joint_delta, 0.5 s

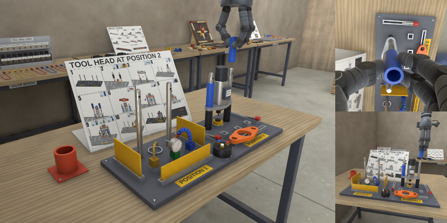R joints 122 38 -127 86 -77 26 -59, 858 -379 1114, -1 0 -100, -98 -19 1, 14, tips 0 -19 176, 15 18 178, -15 18 178. Torso joints 713. Base. Camera 180 291 1213, 80 -48 -36, -51 -86 0

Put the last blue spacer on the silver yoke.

R484496498496504494501486t500507498i500495498m500494498 B500500500
